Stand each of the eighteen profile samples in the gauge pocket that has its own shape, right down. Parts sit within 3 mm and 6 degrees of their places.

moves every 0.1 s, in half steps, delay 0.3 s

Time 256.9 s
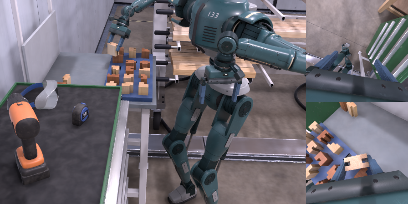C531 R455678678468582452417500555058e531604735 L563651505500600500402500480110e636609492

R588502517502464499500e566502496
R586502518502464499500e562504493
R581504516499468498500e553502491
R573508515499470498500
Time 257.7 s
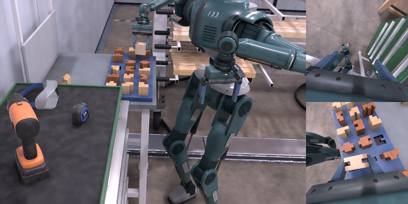C531 R492679685496582443400499506058e559604734 L563651505500600500402500480110e636608492

R499542503502500499500e479506507
R499534503e483510505
R500526500e486508504
R500518500500500500500e494510502
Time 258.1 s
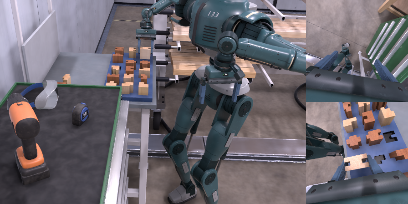C531 R496687686500582443400500500058e559602734 L563651505500600500402500480110e636608492

R500508500e498506501
hold
hold
R500500500
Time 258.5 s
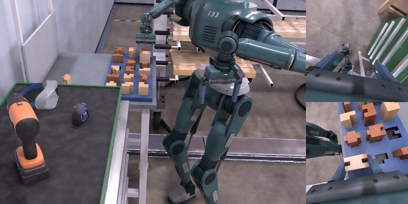C531 R496692686500582443400500500058e556604735 L563651505500600500402500480110e636608492

hold
R501504502
R503506501
R503508501
R501508502
hold
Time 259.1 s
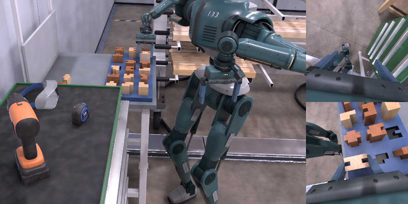C531 R497692686500582443400500500058e556605735 L563651505500600500402500480110e636608492

R500502500
hold
hold
R500504500
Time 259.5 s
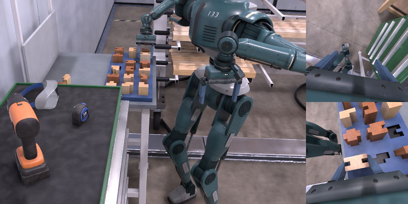C531 R497694686500582443400500500058e555605735 L563651505500600500402500480110e636608492

R499506498
R499510498
R502512499
R502510499
R502508499
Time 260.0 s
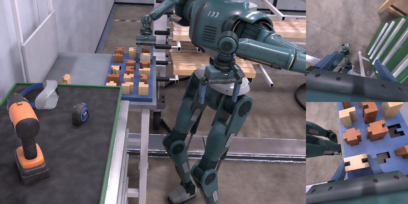C531 R497695686500582443400500500058e555606735 L563651505500600500402500480110e636608492

R502506499
hold
hold
R502502499500500500515
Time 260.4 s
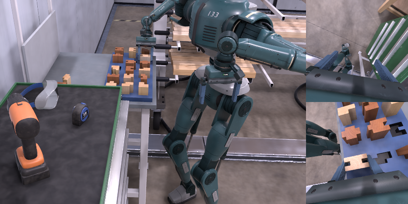C531 R497697686500582443400499500058e554606735 L563651505500600500402500480110e636608492

R502502499500500500513
hold
hold
hold
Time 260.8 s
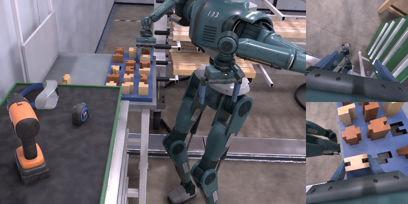C531 R497697686500582443400500499065e554607735 L563651505500600500402500480110e636608492

hold
R501480502
R499458503
R498440501
R491436495502500499495e519476494
R463454474504502498500e477490503
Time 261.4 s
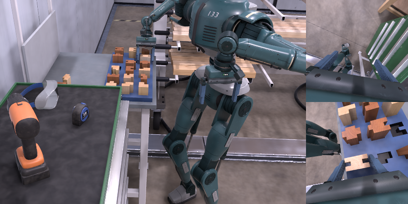C531 R497696686500582443400500500071e555606735 L563651505500600500402500480110e636608492

R434478452508504499495e434498513
R419490441511504500496
R416494440509506501495
R416496440509506501500
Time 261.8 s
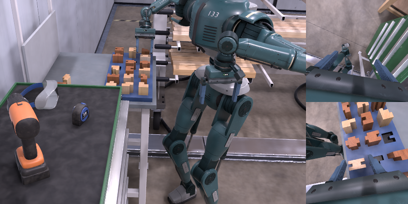C531 R493684684500583445400500500066e556601735 L563651505500600500402500480110e636608492

R417496437511506500495
R418496439511506500500
R417498442511506500496
R417498442511506500500
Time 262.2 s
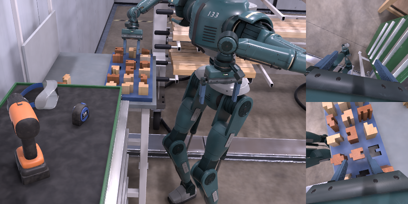C531 R475682671498587451400500504058e532602735 L563651505500600500402500480110e636608492

R419498441511506500500
R420498445511504500500
R423500446509504501500
R423502446509506501500
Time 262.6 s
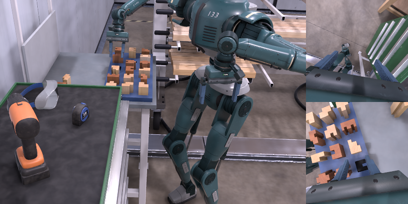C531 R457681657497591459400501508049e509607729 L563651505500600500402500480110e636608492

R420502445511506500500e425520434
R419502443511506500500e424514422
R418504444511504500500e430510417
R422506444511504500500
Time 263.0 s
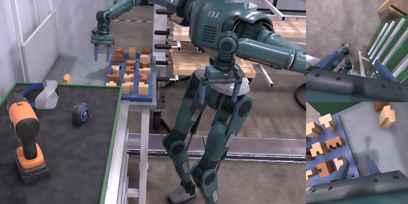C531 R439681644497594466401501512049e491614718 L563651505500600500402500480110e636608492

R427504446511504500500
R433504450508504499500
R438504455506504500500
R448506463507504501500
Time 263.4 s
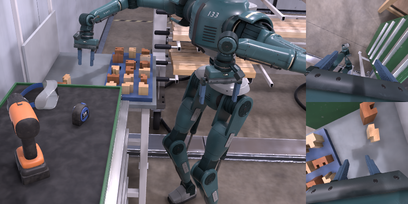C531 R422682631497597474401501516049e475617699 L563651505500600500402500480110e636608492

R457508470507504501500
R464512476504502500500
R473514481
R485516491503500501500
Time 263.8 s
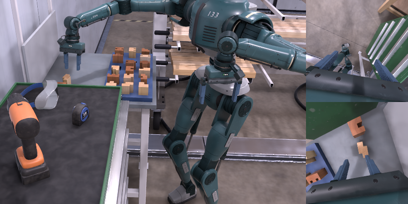C531 R408683621497598480402501519049e467619680 L563651505500600500402500480110e636608492

R494516500
hold
hold
R500500500
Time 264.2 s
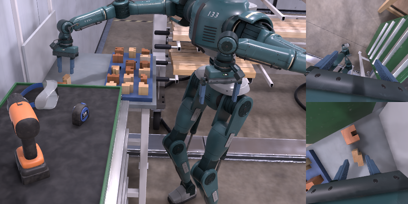C531 R402686617497598483402501520049e465621669 L563651505500600500402500480110e636608492

hold
R500502500
R500510500500502500500
R500518500
R500526500
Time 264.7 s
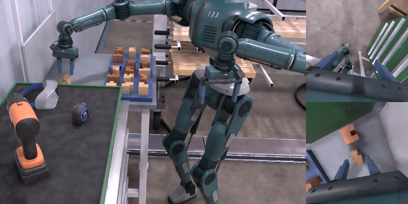C531 R402687617497599483402500520049e465621668 L563651505500600500402500480110e636608492

R499532498
R501534497
R502532499
R501524502
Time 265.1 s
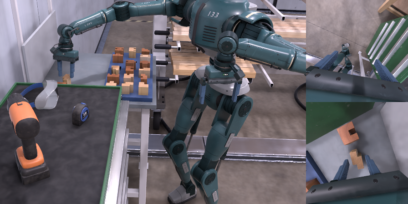C531 R402692617497599483402500521049e465623668 L563651505500600500402500480110e636608492

R500516500
hold
hold
R500500500500500500495
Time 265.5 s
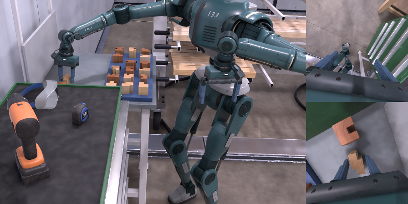C531 R402698617497599483402500521049e466626666 L563651505500600500402500480110e636608492

hold
R500500500500500500495
hold
R500500500500500500495
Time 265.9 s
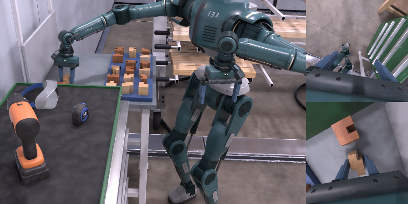C531 R402699617497599483402500521044e466626665 L563651505500600500402500480110e636608492

hold
R500500500500500500495
hold
R500500500500500500495
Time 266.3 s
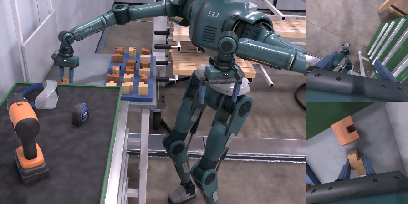C531 R402699617497599483402500521034e466626665 L563651505500600500402500480110e636608492

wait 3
R500480500
R501460502500502500500
R513454514500508500500
R529458529499514498500
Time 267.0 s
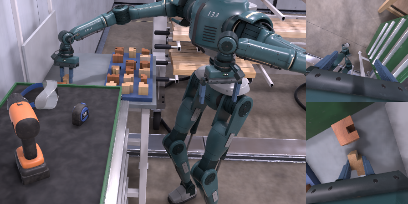C531 R402698617497599483402500521032e466626665 L563651505500600500402500480110e636608492

R546468543499524498500
R560476555500532500500
R568482563500534500500
R569486566499536498500
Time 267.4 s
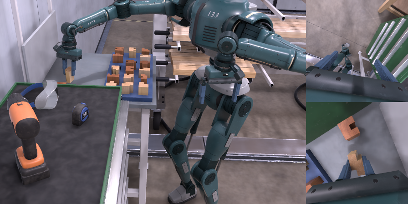C531 R407689621495598483404500529032e466622674 L563651505500600500402500480110e636608492

R569488566499536498500
R569488566499536498500
R571488566499536498500
R571490566501536497500
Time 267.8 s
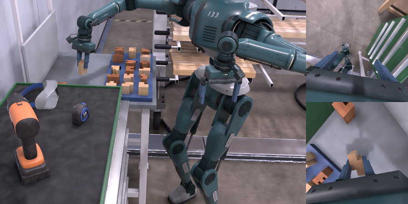C531 R421685635490598485415500553032e474618697 L563651505500600500402500480110e636608492

R568490565501536497500
R567490565499536498500
R568490565500536500500
R570492564500536500500
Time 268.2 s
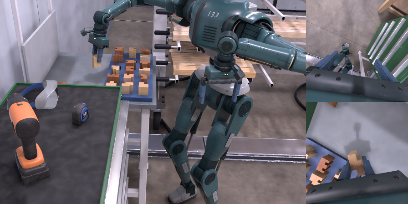C531 R437682650487598488433500574032e486614714 L563651505500600500402500480110e636608492

R568494565501536497500e580484545 Le500498500
R569494566501536497500
R568494565500534500500
R568496563500534500500
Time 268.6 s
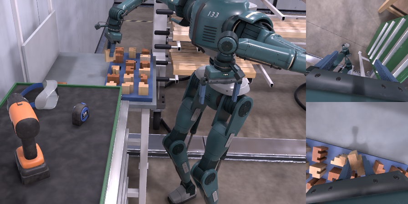C531 R452680664484598492456501590032e503610726 L563651505500600500402500480110e636608492

R563498558499532498500
R559502553501528497500e582488513
R549510544502524499500
R536520535500520500500
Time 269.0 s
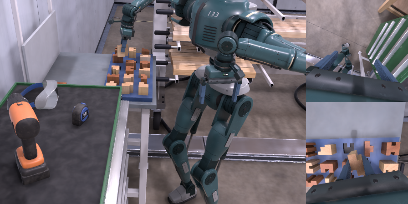C531 R467679678482598496482501598032e522606734 L563651505500600500402500480110e636608492

R521532519
R507542506
R501540502
R500534500500502500500
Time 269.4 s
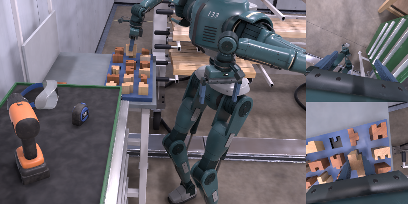C531 R476682687482598499499501600032e537603736 L563651505500600500402500480110e636608492

R500524500
R500516500
R500508500
hold
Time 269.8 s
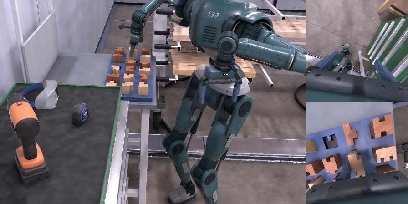C531 R477691688483598499500501600032e534603736 L563651505500600500402500480110e636608492

hold
R498502501
R497506499
R497508499
R498508501
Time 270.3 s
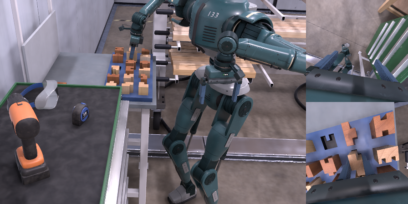C531 R477692688483598499500501600032e533603736 L563651505500600500402500480110e636608492

hold
R500504500
hold
hold
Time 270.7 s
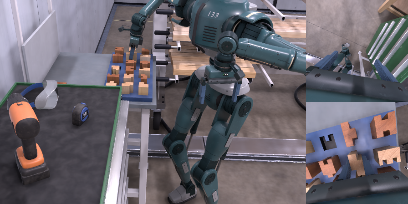C531 R476694688483598499500501600032e532603736 L563651505500600500402500480110e636608492

R502502499
R501506497
R501510497
R500512500e496508500
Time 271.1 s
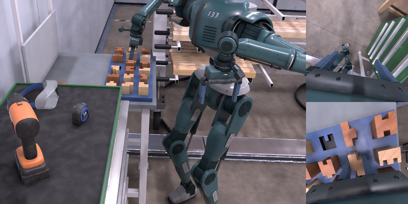C531 R476694688483598499500501600032e532604736 L563651505500600500402500480110e636608492

R500512500e498508501
R500508500
R500504500
hold
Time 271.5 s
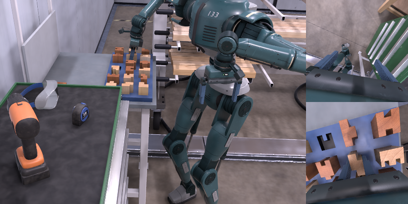C531 R477696688483598499500501600032e531604735 L563651505500600500402500480110e636608492

hold
R499500498500500500514
R499500498500500500512
hold
hold
